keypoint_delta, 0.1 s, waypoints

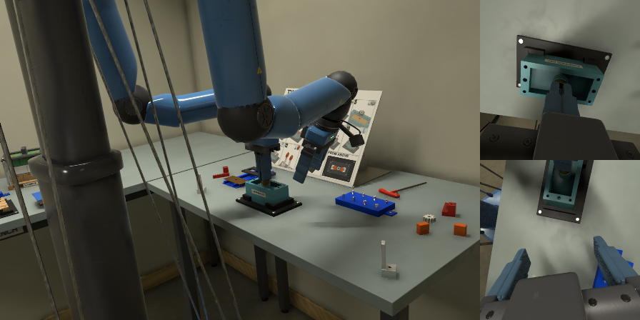R 139 319 983, -34 91 22, 53 -1 85, 93. L 33 355 1084, 0 100 0, 60 0 -80, 5. Base. Camera 1238, -3 27 96, 99 10 0

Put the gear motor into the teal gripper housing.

R499500500 L500500500497500504503500496 B500500500
